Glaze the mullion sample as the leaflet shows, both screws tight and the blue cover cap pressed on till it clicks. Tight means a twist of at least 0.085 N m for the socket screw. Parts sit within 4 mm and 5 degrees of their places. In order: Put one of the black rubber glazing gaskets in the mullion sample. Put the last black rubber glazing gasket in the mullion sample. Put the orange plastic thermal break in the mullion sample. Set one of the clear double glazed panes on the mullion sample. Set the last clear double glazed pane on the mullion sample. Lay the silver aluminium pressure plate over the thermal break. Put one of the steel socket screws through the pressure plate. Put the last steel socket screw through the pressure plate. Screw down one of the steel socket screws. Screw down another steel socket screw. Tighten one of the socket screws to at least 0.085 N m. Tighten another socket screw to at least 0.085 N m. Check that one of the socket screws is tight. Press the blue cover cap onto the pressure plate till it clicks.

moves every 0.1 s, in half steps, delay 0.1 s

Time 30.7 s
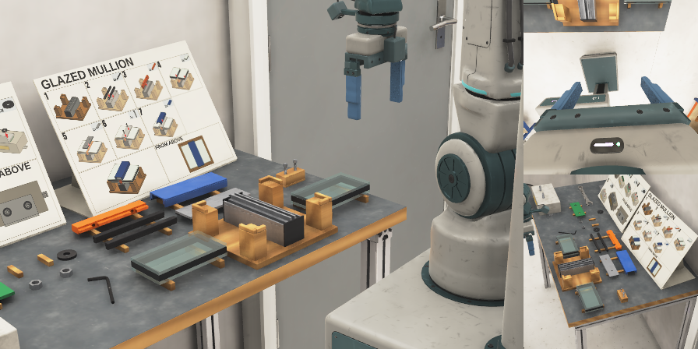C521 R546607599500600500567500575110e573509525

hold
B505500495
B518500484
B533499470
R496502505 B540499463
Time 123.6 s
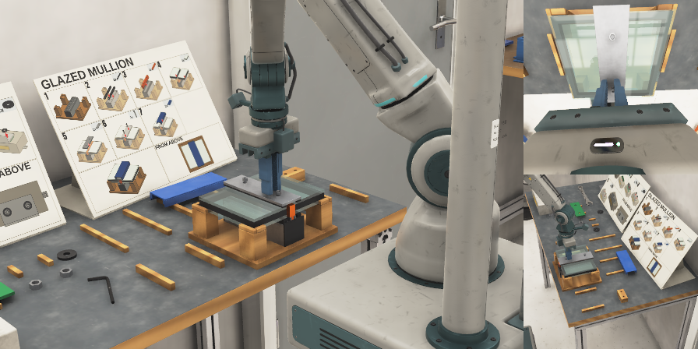C521 R501650617500600502568499574012e509529554

R539502479492496497500e506496506
R499502515496494499500
R471502530496494499500
R467500518500494500500
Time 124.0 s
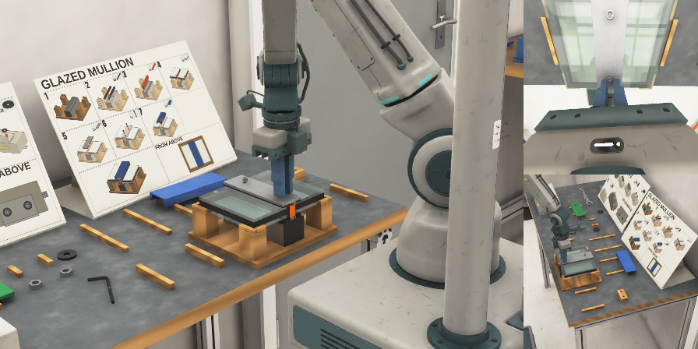C521 R506650615500600501565499576011e511527554

R479500493500494500500
R507498471500494500500
R531496462498494499500
R545496473496496499500
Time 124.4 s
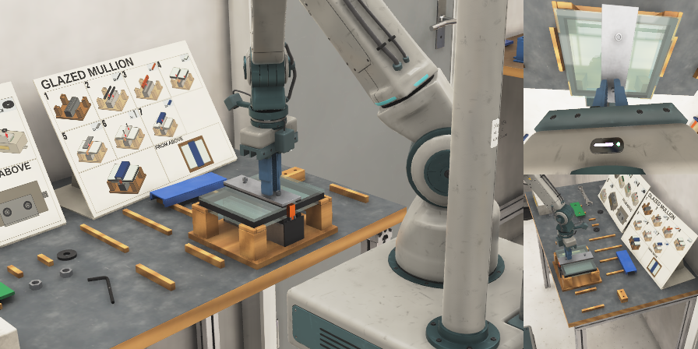C521 R501650617500600502561498579012e510528554

R538498487494496498500
R494498519496494499500
R467500531496494499500e475520511
R467500517500494500500
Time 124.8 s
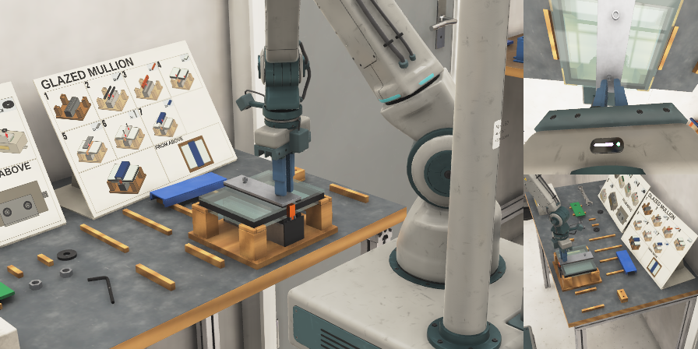C521 R506649615500600500557500582011e513527555

R482500490
R511502472500496500500
R532504468498494499500
R533506482498492499500
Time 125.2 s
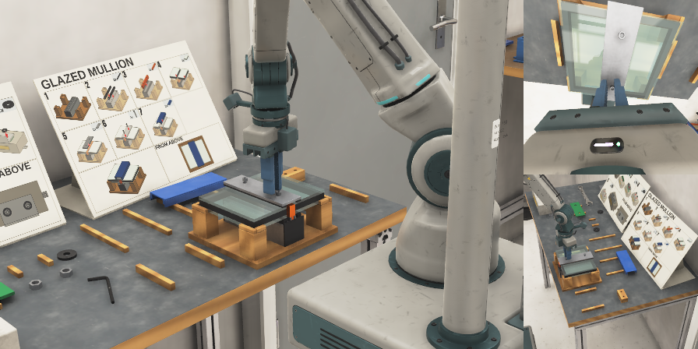C521 R502649616500600501555499584012e511528554

R518502504498494499500
R492502523498494499500
R469502530500494500500
R467502517502494501500
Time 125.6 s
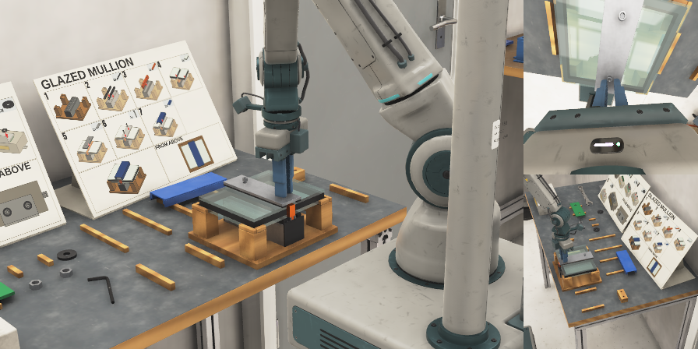C521 R506650615501600500550500586012e513527556

R479500493502494501500
R511498474e510488482
R533496469500496500500e520482485
R536498480498494499500e517488499
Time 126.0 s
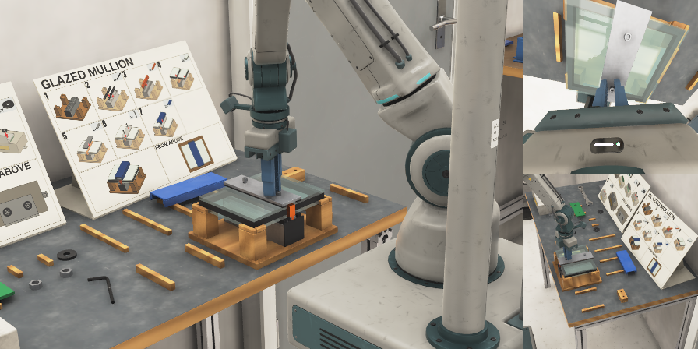C521 R502650616500600501547499588012e512527555

R517500506497492501500
R487502525498494499500
R466500527498494499500
R462500513502494501500
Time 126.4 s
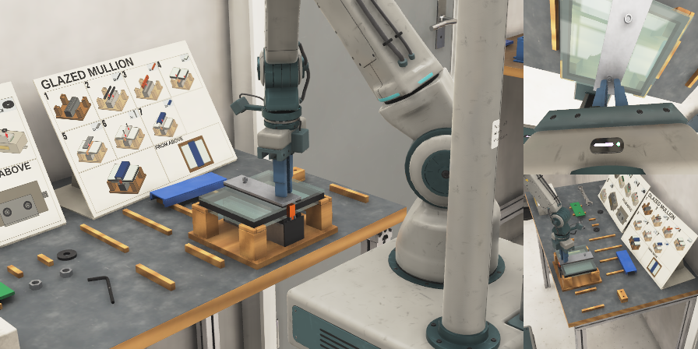C521 R506650615501600500543500590012e514527556

R479500493502496501500
R511500478502496501500
R535498478502494501500
R539500483498494499500
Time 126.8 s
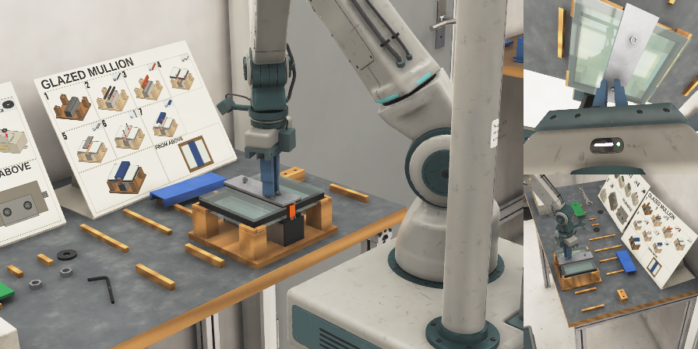C521 R501650616500600501539499592012e513527556

R528500490496496499500
R497496503
R485492508499498497500
R488490504
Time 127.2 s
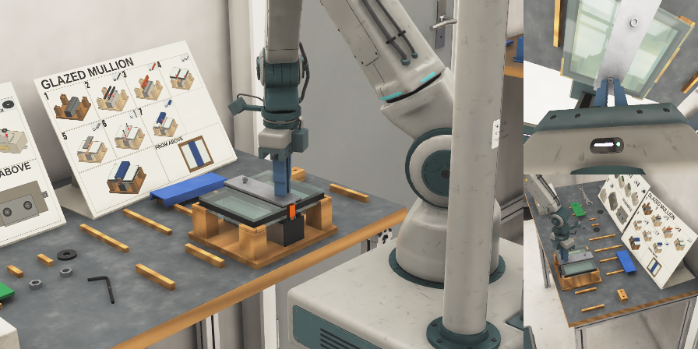C521 R506650615500600501536499593011e515525556

hold
hold
hold
hold
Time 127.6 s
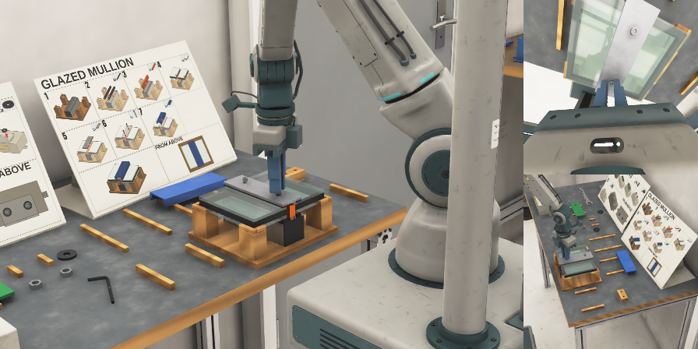C521 R504649615501600501535499593011e515526556

hold
R486492516500502500504
R470484534500506500506e478516503
R448486556500514500500e460530514
R436494565500522500500e450542524
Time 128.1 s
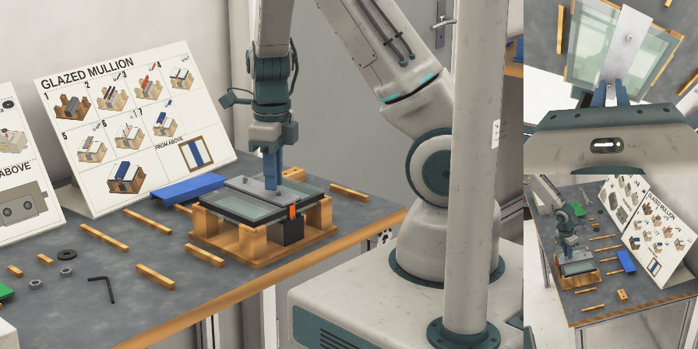C521 R501647619501600501537499593017e513527556

R444498562500522500500e458542526
R460502546499516502500e470534522
R479508525499510502500
R490516511500506500505
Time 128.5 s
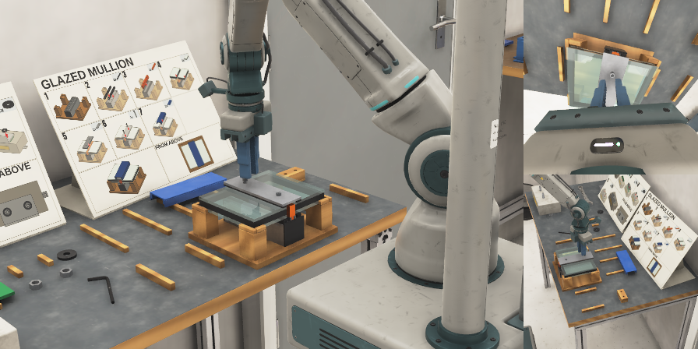C521 R490646630501600500549500587017e504535561

R494516504502502501500
R497512501502500501497
hold
hold
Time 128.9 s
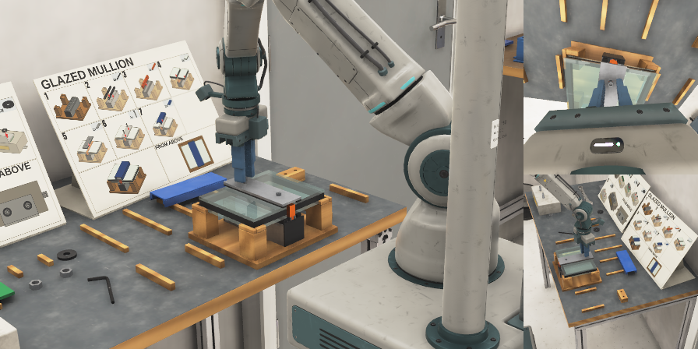C521 R489649632500600500552499586019e502538562

hold
hold
hold
R500500500500500500496
hold
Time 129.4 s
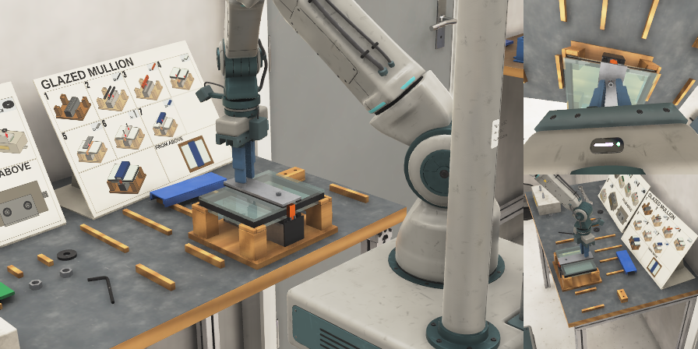C521 R489649632500600501552499586019e502538562

R498500499
hold
R501500503500498500496
R505500510499496502500
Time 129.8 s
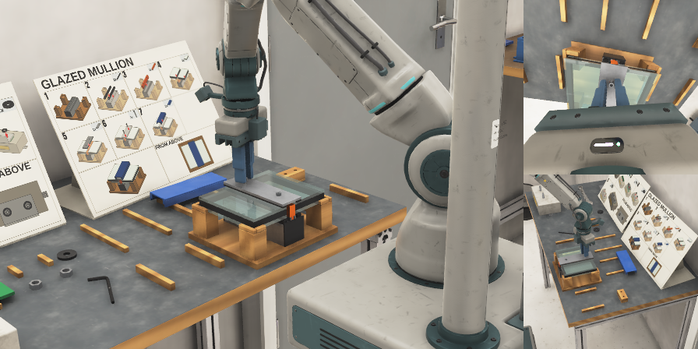C521 R489649632501600501552499586011e502538562

R501500515497494501500
R490498518500494500500
R484498511503494499500
R482500496502494501500
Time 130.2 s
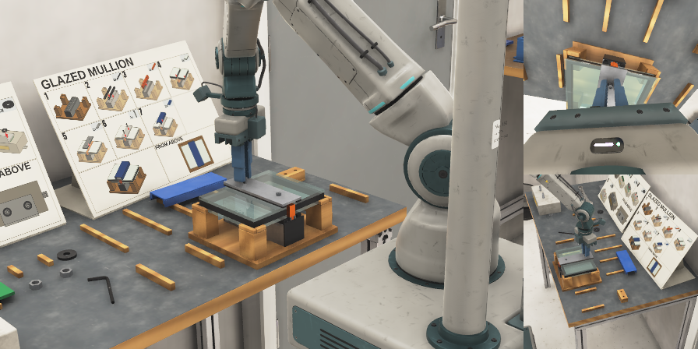C521 R487649633500600499548501588011e502538564

R500500481502494501500
R524502472500492500500
R538502475498492499500
R532500494498492499500
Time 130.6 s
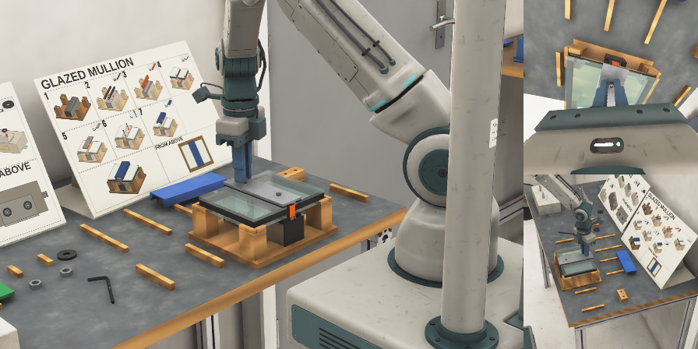C521 R489649631500600500544500590012e503537563

R504498514500494500500
R470498526500494500500
R458500520500494500500
R468500502500494500500e485510493
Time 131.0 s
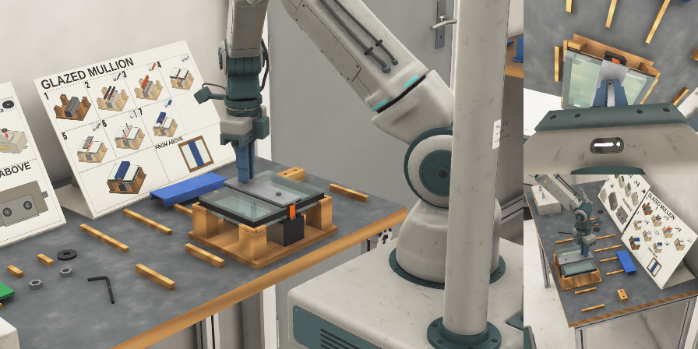C521 R488649632500600499539501592011e504537565

R498500480502494501500
R530498474502494501500
R544500481498494499500
R548500495495494496500
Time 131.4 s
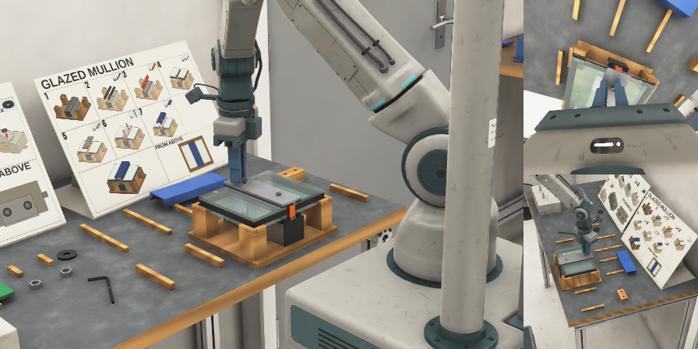C521 R487649632499600502535499594012e504536563

R509498511498494499500
R472502522498494499500
R457502515500494500500
R469500498502494501500
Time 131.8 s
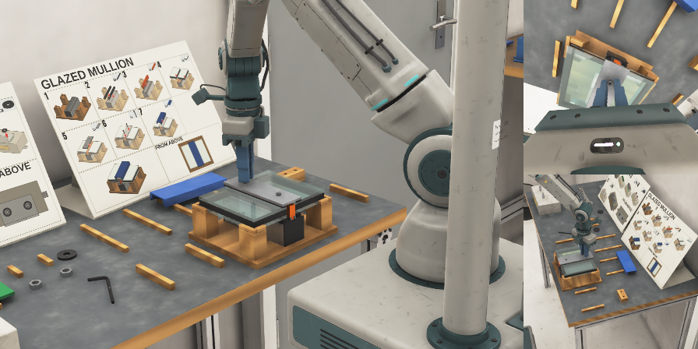C521 R488650632500600499530501595012e505536565

R497500482502494501500
R531502476500494500500e513484487
R546504488498494499500e513488498
R548504501497494497500e509498511
